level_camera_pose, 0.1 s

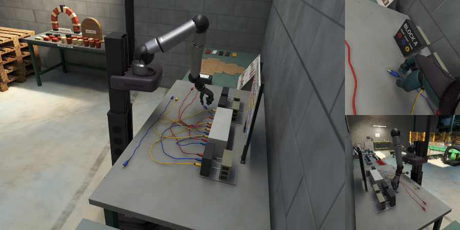R 270 808 1557, -1 100 0, 95 1 32, 24, tips 15 27 125, 24 66 126, 6 66 125, -10 40 66, -22 39 60. Base. Camera 855, 3 51 86, 100 -5 0
R568702639499600500595501532024t500500500i500500500m500500500r500500500l500500500 B500500500

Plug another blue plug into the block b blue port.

R570703641500600500594500533023l500500499
